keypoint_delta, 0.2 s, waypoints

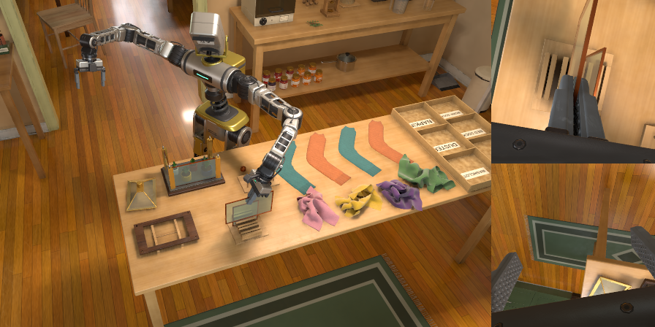R -719 1133 1703, -10 96 -27, 78 24 57, 110. L 49 1254 1085, -38 91 -15, -36 0 93, 3. Base. Camera 1449, 2 69 72, 100 -3 0

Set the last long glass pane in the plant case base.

R500500501500500499500500499 L497437502502500496499500505 B500500500
